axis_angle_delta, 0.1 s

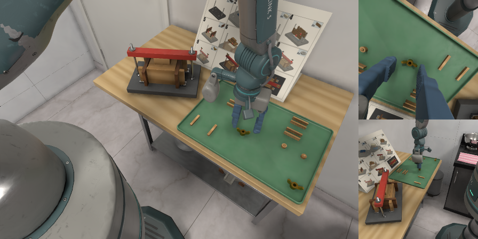R 476 -262 854, 0 1 -100, -2 100 1, 50. Camera 47 -293 1412, 53 29 -80, 43 -90 -5

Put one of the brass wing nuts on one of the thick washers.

position: 0.0 0.0 -1.3; rotation: -0.94 -0.33 -0.08 0.5
